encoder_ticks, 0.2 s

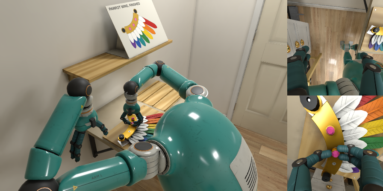R joints 122 54 -71 126 -80 90 74, 379 -48 51, 0 2 -100, -90 -43 -1, 12, tips 0 -16 129, 12 12 130, -12 14 131. L joints 112 102 -27 130 -44 115 -19, 299 288 235, 0 0 -100, 0 -100 0, 126, tips 0 75 145, 12 -74 147, -12 -74 147. Torso joints 311. Base. Camera -172 605 774, 50 -69 -53, -82 -58 -2
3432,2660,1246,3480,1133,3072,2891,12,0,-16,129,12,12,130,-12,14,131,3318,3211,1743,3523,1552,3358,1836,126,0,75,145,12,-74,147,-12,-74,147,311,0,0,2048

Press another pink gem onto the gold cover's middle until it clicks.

3425,2663,1242,3484,1125,3069,2889,0,0,-12,127,12,9,129,-12,9,127,3318,3210,1743,3523,1551,3359,1837,126,0,75,145,12,-74,147,-12,-74,147,311,0,0,2048
